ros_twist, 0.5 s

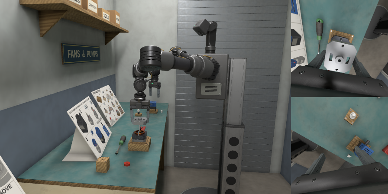R 484 -391 986, 0 0 -100, 78 -62 1, 94. L 445 315 964, 0 0 -100, -100 -9 0, 80. Base. Camera 144 1563 1344, 21 -96 -19, -98 -21 0

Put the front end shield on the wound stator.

right_twist: {linear: {x: 0.000, y: 0.000, z: 0.000}, angular: {x: 0.00, y: 0.00, z: 0.00}}
right_gripper: {position: 0.094}
left_twist: {linear: {x: 0.003, y: -0.001, z: -0.020}, angular: {x: 0.00, y: 0.00, z: -0.02}}
left_gripper: {position: 0.070}
cmd_vel: {linear: {x: 0.000, y: 0.000}, angular: {z: 0.000}}
